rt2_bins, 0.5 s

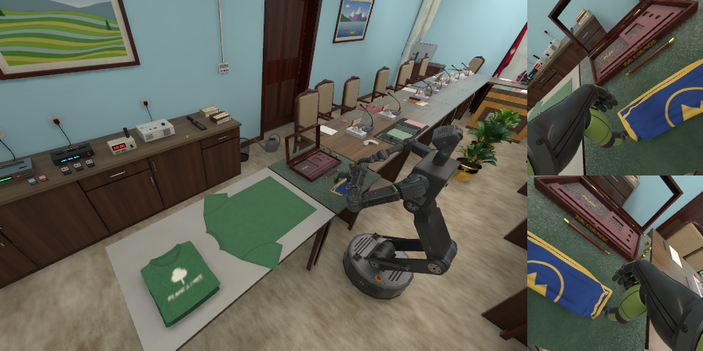R 462 -124 92, 0 0 -100, 100 1 0, 55, tips 15 12 124, 21 82 125, 4 82 125, -13 82 122, -27 85 110. L 460 155 92, 0 0 -100, -100 -1 0, 55, tips 15 -12 124, 21 -82 125, 4 -82 125, -12 -82 122, -28 -84 109. Base. Camera -81 1468 1147, 58 -53 -62, -66 -75 4

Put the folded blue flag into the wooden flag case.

0 127 122 131 128 128 128 110 128 128 128 128 128 128 128 128 128 128 128 128 128 128 128 128 116 128 128 128 95 148 128 122 128 128 132 128 128 132 128 128 132 128 128 132 128 128 128 128
